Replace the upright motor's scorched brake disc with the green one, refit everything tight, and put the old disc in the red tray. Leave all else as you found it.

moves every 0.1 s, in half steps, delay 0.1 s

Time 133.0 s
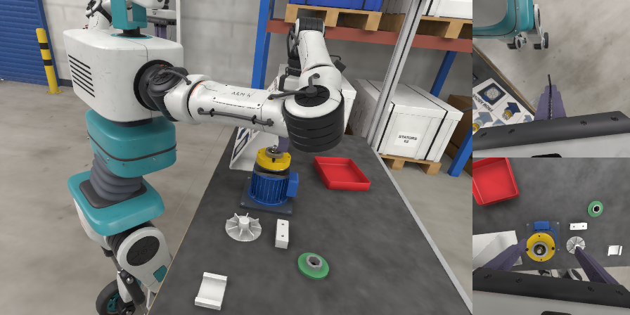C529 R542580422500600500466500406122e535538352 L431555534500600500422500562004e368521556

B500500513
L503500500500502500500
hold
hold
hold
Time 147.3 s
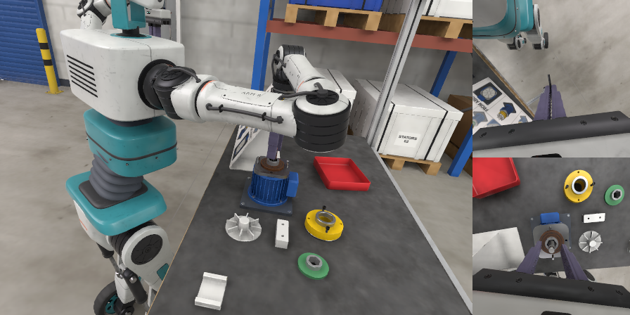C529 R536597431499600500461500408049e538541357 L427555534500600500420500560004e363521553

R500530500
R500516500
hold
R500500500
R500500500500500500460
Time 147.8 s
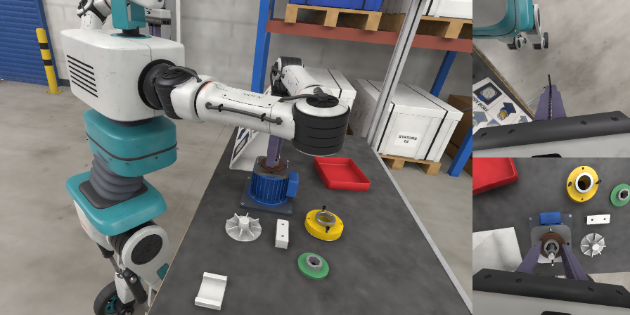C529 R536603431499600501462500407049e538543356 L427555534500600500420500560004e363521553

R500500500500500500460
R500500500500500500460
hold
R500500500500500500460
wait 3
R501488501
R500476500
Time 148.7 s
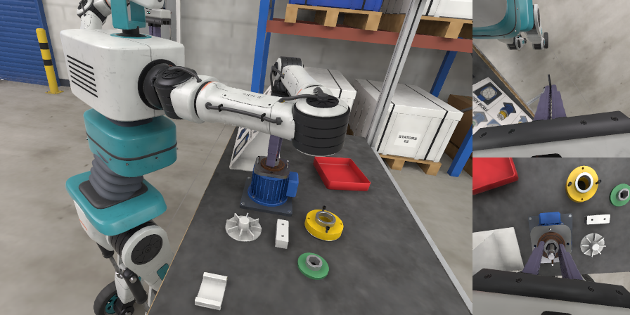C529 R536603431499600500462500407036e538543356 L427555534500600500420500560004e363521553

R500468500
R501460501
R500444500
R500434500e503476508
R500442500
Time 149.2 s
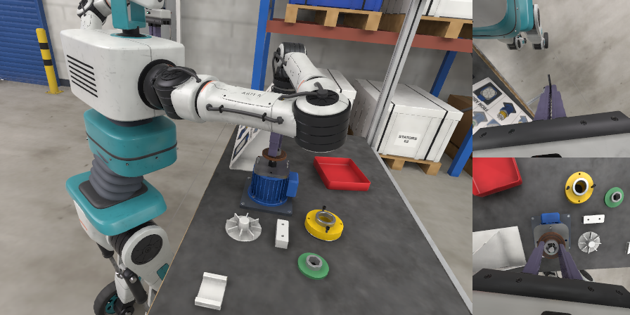C529 R536591431499600501462501407036e539539358 L427555534500600500420500560004e363521553

R500460500
R500482500
R500494500
hold
R500500500
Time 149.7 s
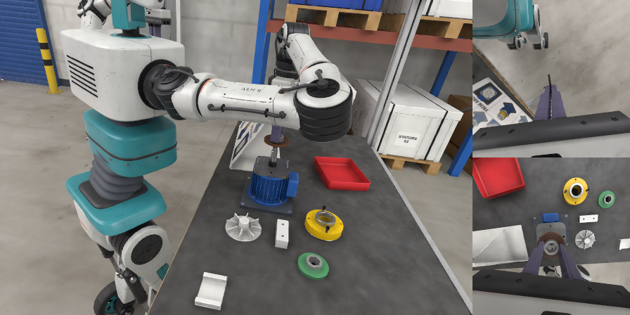C529 R536583431499600500462500407036e539537359 L427555534500600500420500560004e363521553

R501500501
R513500506500504500500
R528498514500508500500
R551500524500512500500
R573504536500518500500
R583516542501522499500
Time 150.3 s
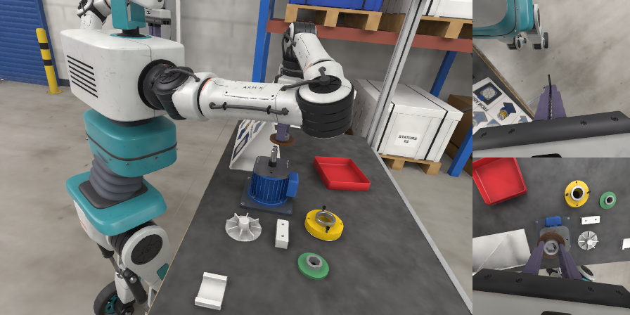C529 R545583435499600500456500410036e542535364 L427555534500600500420500560004e363521553

R587528544500522497500
R589534545500522497500e520490550
R589538545501522499500e517490547
R587540544503522497500
R587542544501522496500
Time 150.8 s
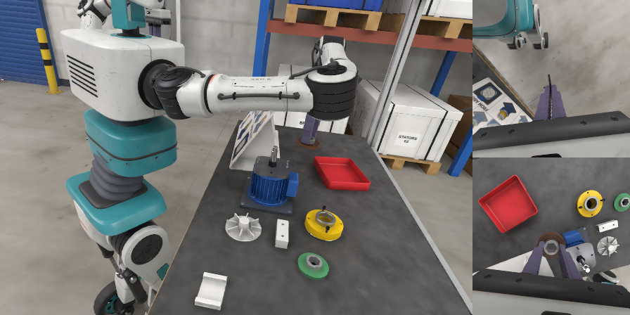C529 R569592448498600500438499422036e547534378 L427555534500600500420500560004e363521553

R587544544500522497500
R584546544501522499500
R579554541501520499500
R574562537500518497500
R568564535501518496500
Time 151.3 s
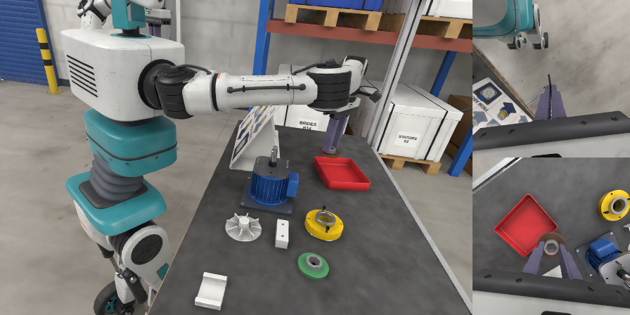C529 R591605459498600500423498436036e551538398 L427555534500600500420500560004e363521553

R558562531501516496500
R536550519
R515534508
R504516501501502499500
hold
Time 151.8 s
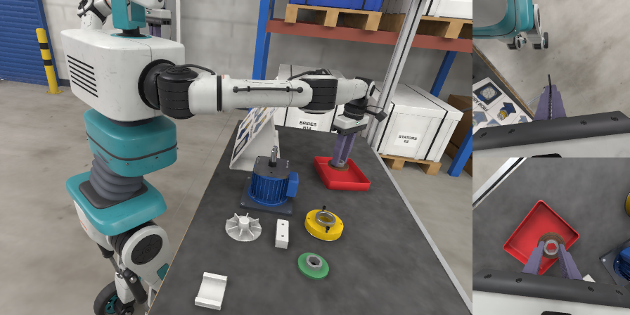C529 R601619464500600500418500443036e551544409 L427555534500600500420500560004e363521553

hold
hold
R499508501
R496518502
R496530502
R500540500
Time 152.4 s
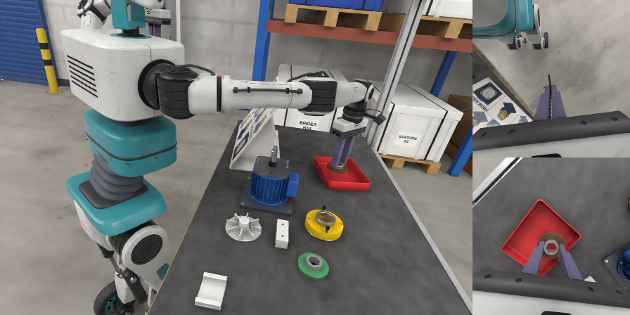C529 R601621464499600501417500444036e551545409 L427555534500600500420500560004e363521553

R500538500
R499530501
R500522500
R500516500500500500516
R500508500
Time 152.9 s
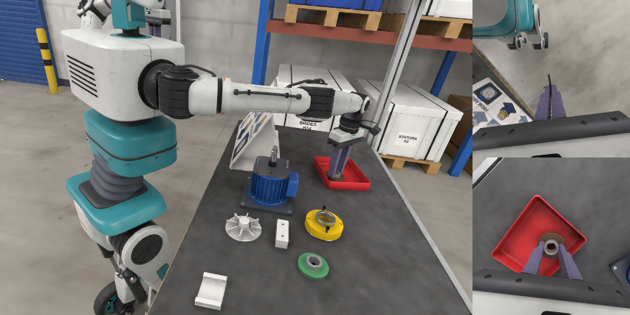C529 R601631464499600501417500444036e551549410 L427555534500600500420500560004e363521553

hold
R500502500
hold
hold
hold
R500486500
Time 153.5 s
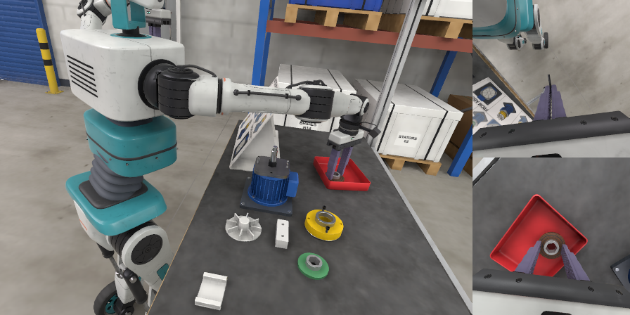C529 R601631464499600501417500444052e551550410 L427555534500600500420500560004e363521553

R500468497
R492454485
R486450468e503464449
R474464439
R463484413
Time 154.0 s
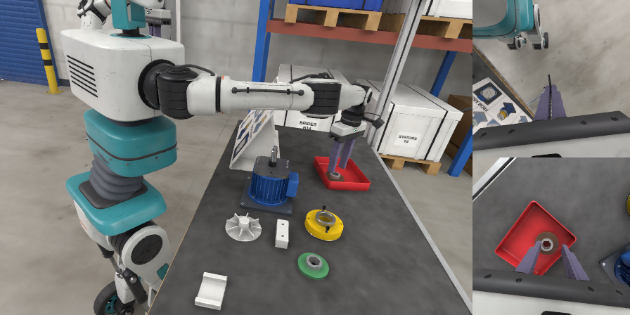C529 R599621459500600501417500444052e551544404 L427555534500600500420500560004e363521553

R457494402
R457494402
R457494402
R457496402
R457496402
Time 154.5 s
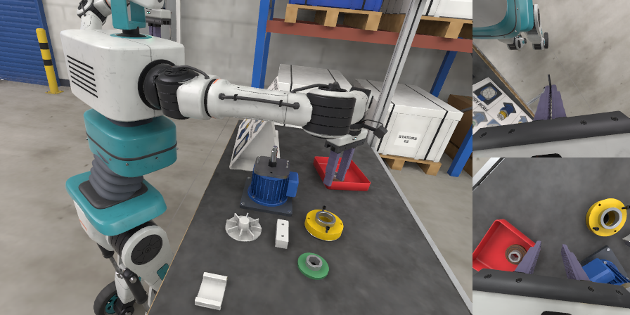C529 R587619433500600501417501444052e547543373 L427555534500600500420500560004e363521553

R457494402
R457494402
R457494402
R457494402
R457494402e426526433
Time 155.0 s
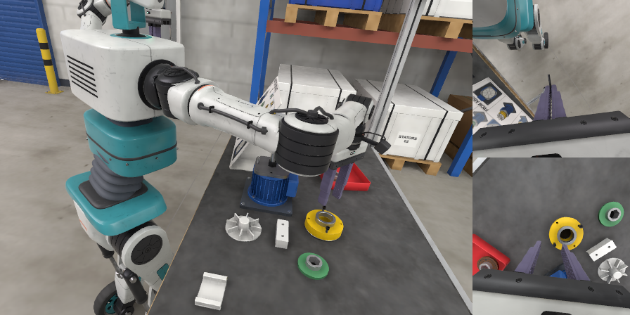C529 R574617403500600501417501444052e527549343 L427555534500600500420500560004e363521553

R457496402e422532440
R457496405
R458496403
R457494402
R460494407
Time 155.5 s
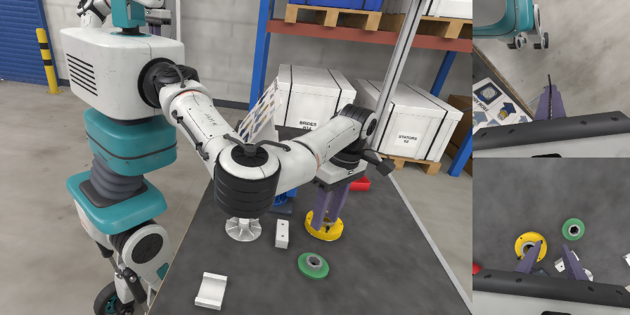C529 R562616376500600501417501444052e504556329 L427555534500600500420500559004e362520553

R463496418e429516477
R477506447e457514488
R490516478
R498512493
hold
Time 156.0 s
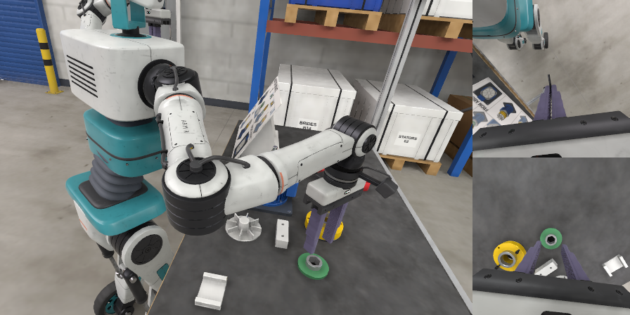C529 R556617364499600501417500444052e492559325 L427555534500600500420500560004e363521553

R500500500
hold
R501502501500498500500
R501508501500492500500
R500518500500484500500
R500532500499472499500
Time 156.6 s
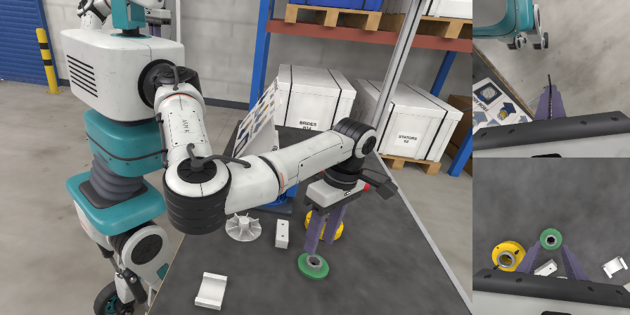C529 R557619364499600501420500440052e493558325 L427555534500600500420500560004e363521553

R503542500499464499500
R501542501500470500500e500504500
R501540501500482500500e501508501
R500534500e497508500
R500526500499498499460
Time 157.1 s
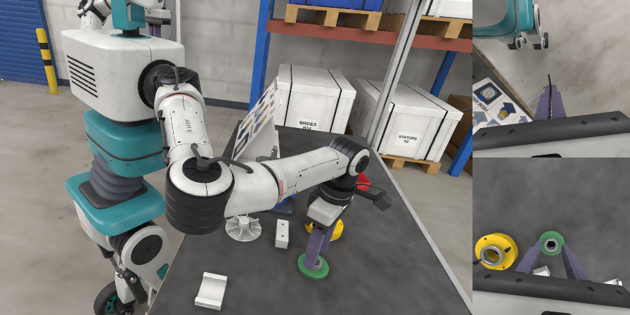C529 R557630364499600500436499423052e493559325 L427555534500600500420500560004e363521553

R500514500499500499460
R500504500500500500460
R499500499500500500461
hold
hold
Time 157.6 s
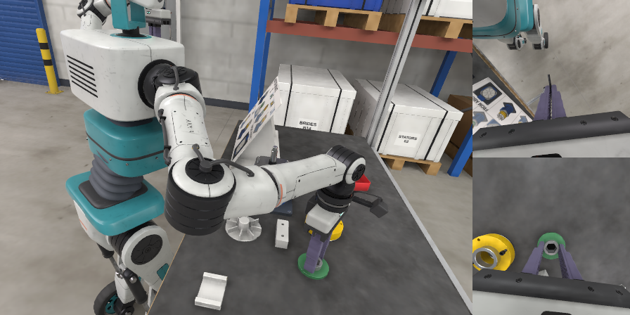C529 R557632364500600499437499423036e493559325 L427555534500600500420500560004e363521553

hold
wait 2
R501486501
R500472503
R496452510
R494438522500496500500e503500500
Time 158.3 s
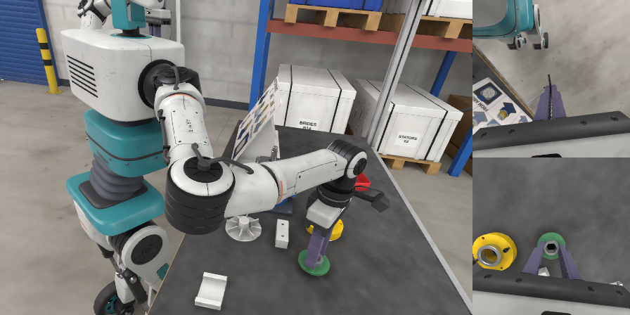C529 R557626365500600499437500423036e493558325 L427555534500600500420500560004e363521553

R485436546501492501500
R481442569501490501500
R476446578500490500500
R474446579500488500500e546478515
R474446579500488503500e555476517
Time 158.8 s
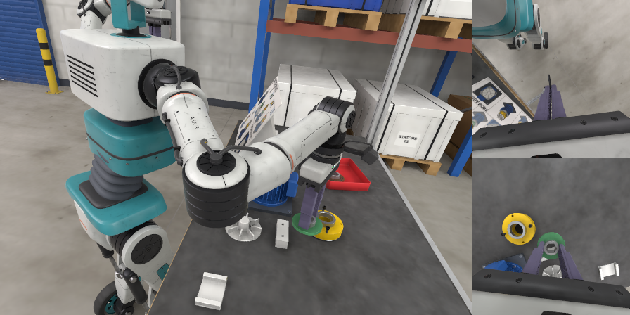C529 R551610382501600499444500417036e501555327 L427555534500600500420500560004e363520553

R476448581500490503500
R476448581501488501500
R476444581501488501500
R474446579501488501500
R476448581500488500500
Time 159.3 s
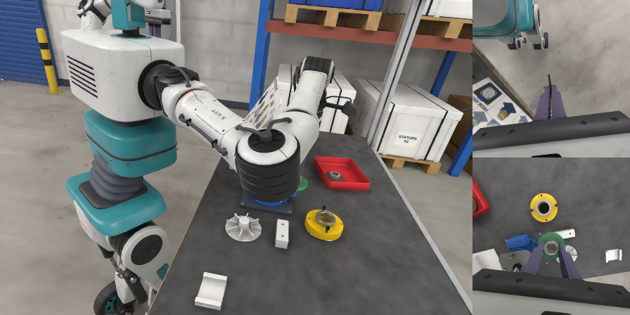C529 R544595404500600499454499411036e520549337 L427555534500600500420500560004e363521553

R476448581500488500500
R476452581501488501500
R476468581501490501500
R477486573501490501500e544470564
R483496555501492501500
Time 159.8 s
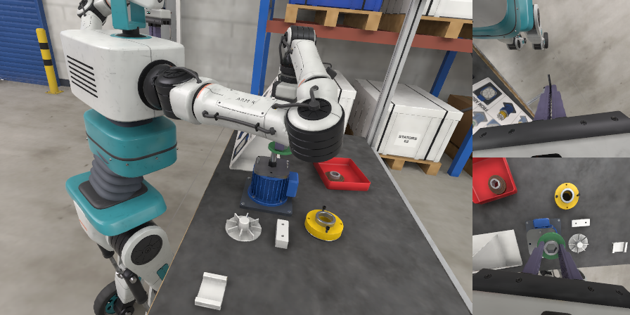C529 R538585426500600499463499407036e538542356 L427555534500600500420500560004e363521553

R490498534503494500500
R494500516
hold
hold
hold
R501508501500498500500
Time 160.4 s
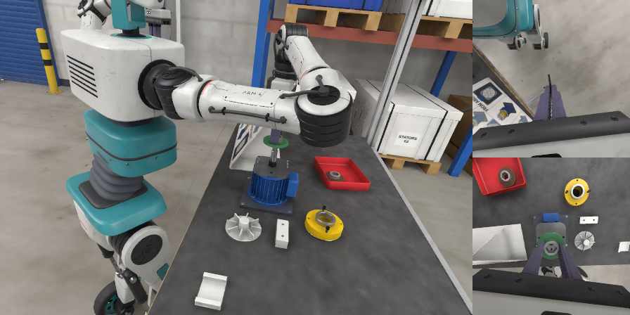C529 R536584431500600500466500406036e540540360 L427555534500600500420500560004e363521553

R501520501500496500500
R500538500
R500550500
R500550500
R500544500
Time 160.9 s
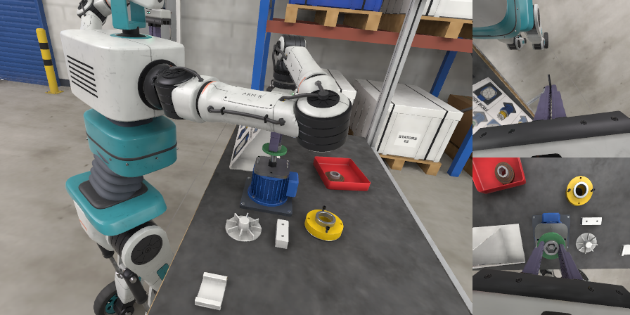C529 R536594431500600500468500405036e539543358 L427555534500600500420500560004e363521553

R500530500
R500520500
R499516499
R500514500
R499516501
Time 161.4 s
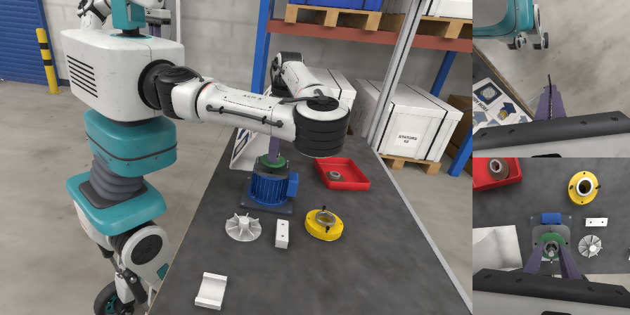C529 R536601431500600500467500405036e539544357 L427555534500600500420500560004e363521553

R499514501
hold
hold
hold
R499500501500498500514
R499500501500498500510
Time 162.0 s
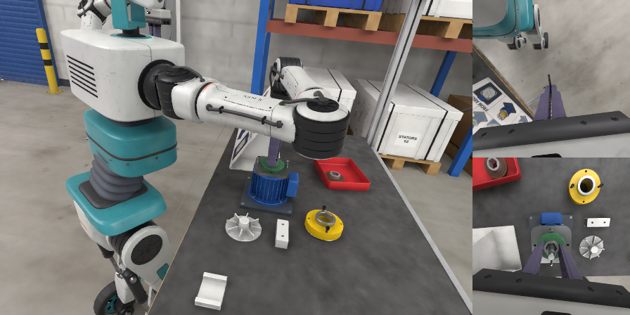C529 R536603431500600500468500405036e538544357 L427555534500600500420500560004e363521553

hold
hold
hold
hold
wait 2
R501488499
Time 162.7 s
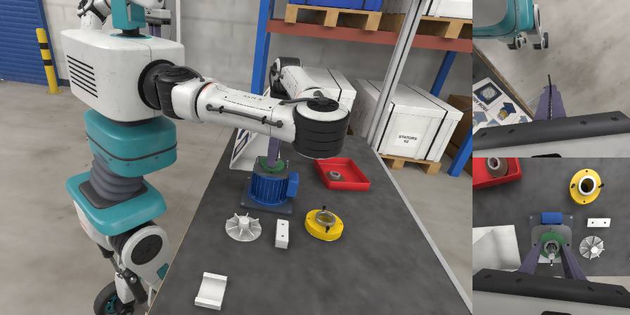C529 R536603431500600500468500405046e539544357 L427555534500600500420500560004e363521553

R501472499500502500500
R505458494500506500500
R515454486500512500500
R538474464500530500500
R558504445500548500540
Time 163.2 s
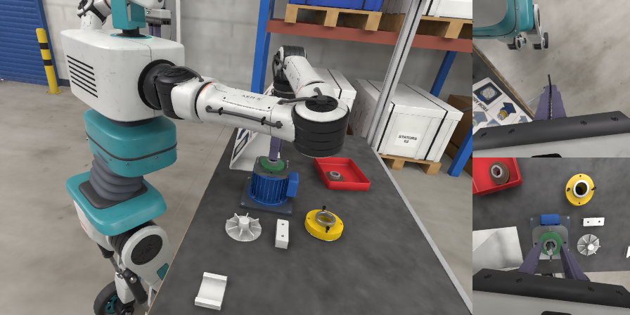C529 R539594429500600500461500408046e537544354 L427555534500600500420500560004e363521553

R566528436500554500540
R565540437500554500540
R562546443499552499540
R561548444499550499540
R562550443499550499540
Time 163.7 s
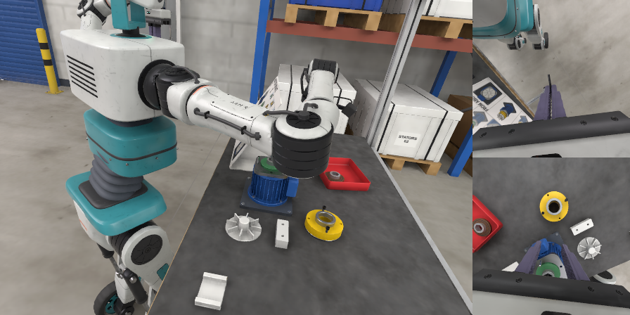C529 R556603412500600500421500438073e527547343 L427555534500600500420500560004e363521553

R561550442499550499538e478508483
R557546446500546497500e482508487
R549540455500540497500e488504492
R531532471501526499500e494500497
R514526488500512500500e496500499
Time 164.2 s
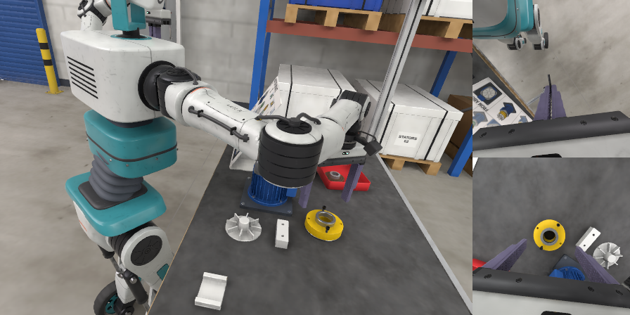C529 R571616398500600500403500477122e524548340 L427555534500600500420500560004e363521553

R504514496e497502500
hold
hold
hold
R500510500
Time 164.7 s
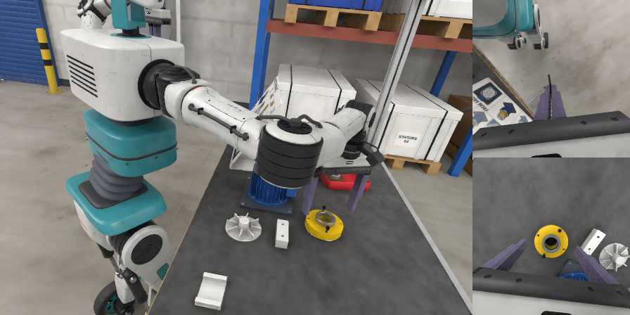C529 R572618397500600500402500480122e523549340 L427555534500600500420500560004e363521553

R500522503
R500538503
R501548501501500499500
R500548500
R499540499
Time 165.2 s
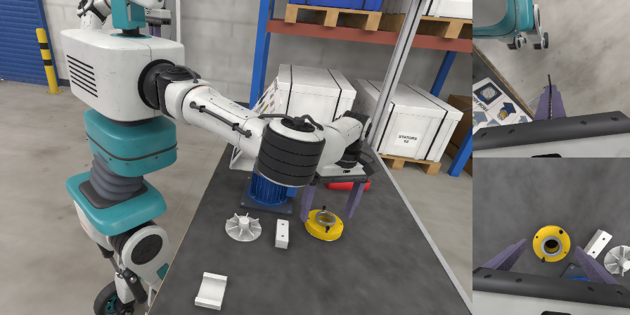C529 R572628397500600500402500480122e524548341 L427555534500600500420500560004e363521553

R500532500
R500522500
R500512500
hold
hold
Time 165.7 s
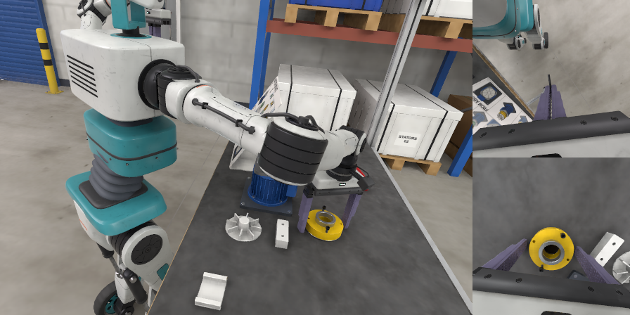C529 R572634397500600500402500480122e525548341 L427555534500600500420500560004e363521553

R500498500500500500460
R500498500500500500460
R500500500500500500460
hold
R500500500500500500460
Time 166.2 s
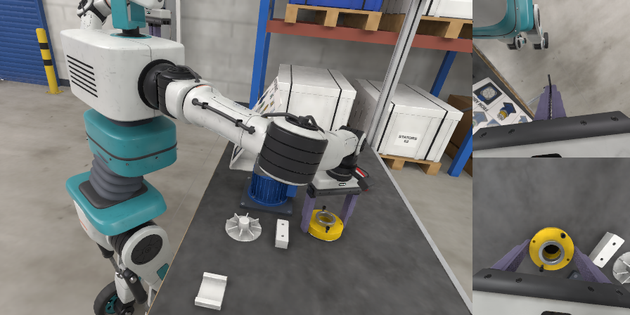C529 R572634397500600500402500480099e525548341 L427555534500600500420500560004e363521553

R500500500500500500490
R500500500500500500490
R500500500500500500490
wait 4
R500486500
R500470500
R503452503
R499442504
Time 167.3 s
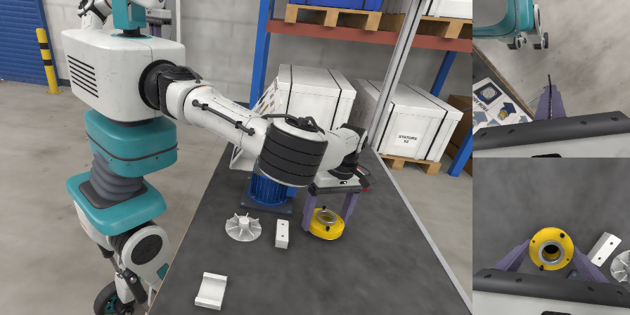C529 R572630397500600500402500480099e524548341 L428555534500600500420500560004e363521553

R495432506
R492432509
R483424519
R469414529
R464404534
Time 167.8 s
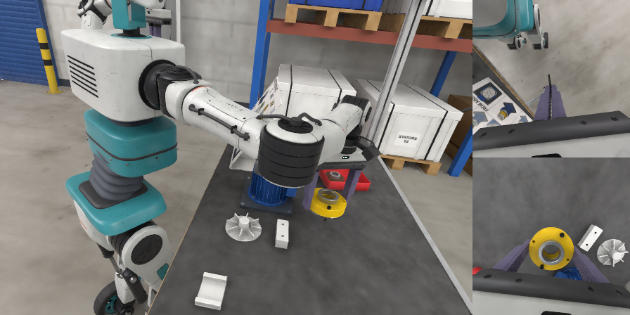C529 R569614400500600500402500480099e524548340 L428555534500600500420500560004e363521553

R460400539
R457404542
R451410545
R443422554
R435436563
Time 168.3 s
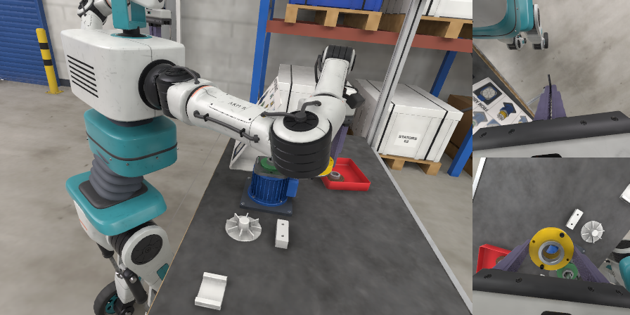C529 R556588413500600500402500480099e530546346 L427555534500600500420500560004e363521553

R428454567
R426472568500500500500e534478546
R435490560
R449504548
R468518530
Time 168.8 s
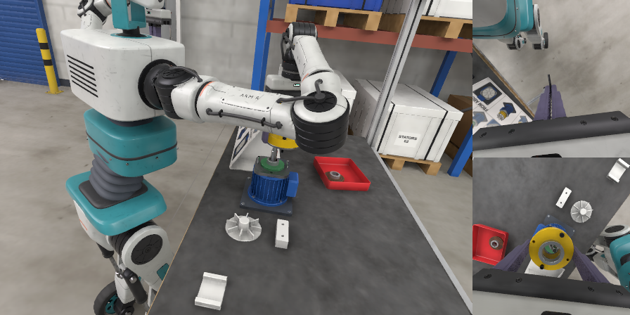C529 R538584429501600500402501480099e539541358 L427555534500600500420500560004e363521553

R482526516
R493534507
R499538501
R500534500
R499524501
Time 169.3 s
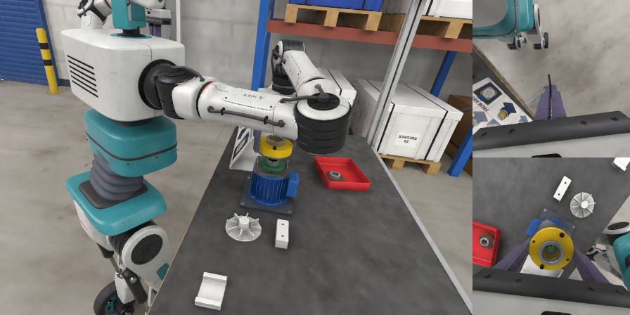C529 R536595431500600500402500480099e539543358 L427555534500600500420500560004e363521553

R497510500
hold
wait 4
R499492501
R499494501
R499496501
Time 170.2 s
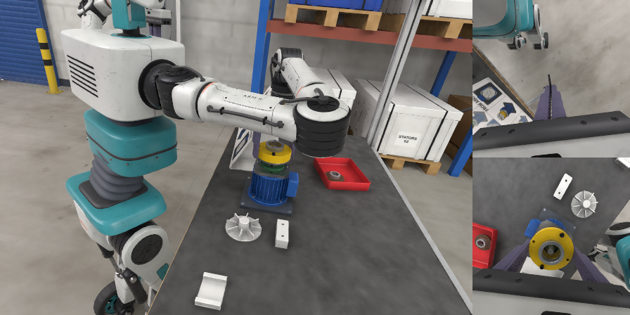C529 R536598431500600500402500480099e539544357 L427555534500600500420500560004e363521553

R500498500
R500500500
R500500500
R499502499
R497504500
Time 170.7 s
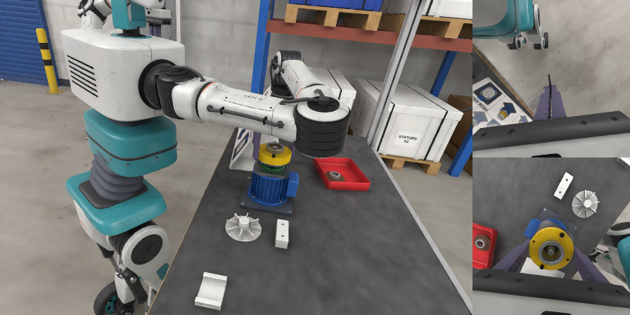C529 R536599431500600500402500480099e539544357 L427555534500600500420500560004e363521553

R496506502
R496504502
R496502502
R496500502
R496498502
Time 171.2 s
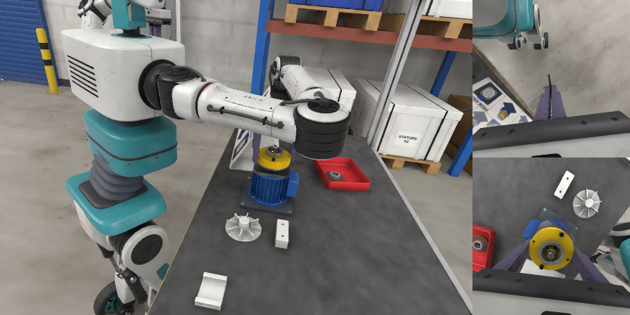C529 R536602431501600500402501480099e539544357 L428555534500600500420500560004e363521553

R496496502
hold
hold
hold
R499492501
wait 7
R500500500500500500517
hold
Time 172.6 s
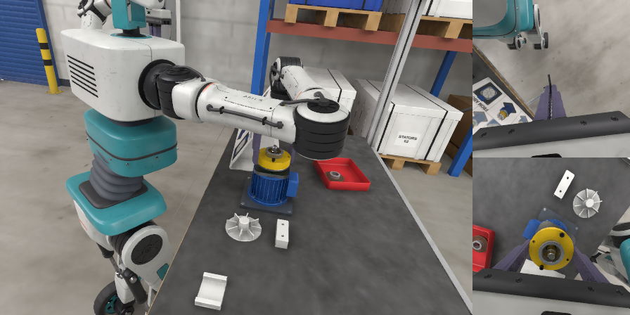C529 R536603431500600500402500480099e539545357 L427555534500600500420500560004e363521553

hold
hold
R499500499
hold
hold
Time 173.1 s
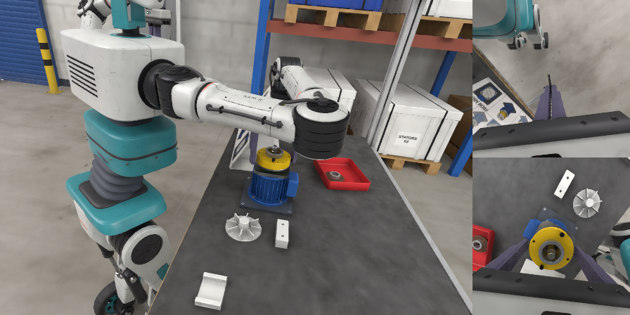C529 R536603431500600500402500480116e539545357 L427555534500600500420500560004e363521553

hold
R497488500
R497472500
R501448499
R506428497
R518424486
